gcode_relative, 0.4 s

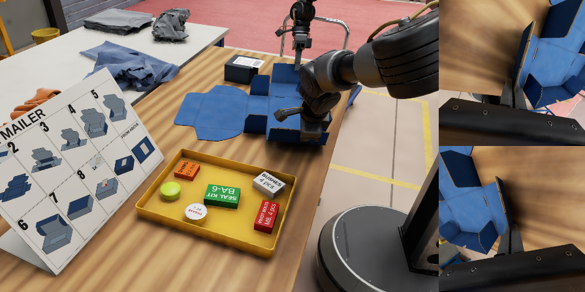R 481 -275 76, -3 45 -89, 5 -89 -45, 2. L 449 199 75, 3 -45 -89, 6 -89 45, 2. Base. Camera 526 1025 635, 16 -78 -60, -98 -20 0

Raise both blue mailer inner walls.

T1 G91 G1 X-2.9 Y18.6 Z22.8 A-12.5 B-0.9 C0.2 S0.0
T2 G91 G1 X0.2 Y-16.2 Z22.5 A12.5 B0.7 C0.1 S0.0
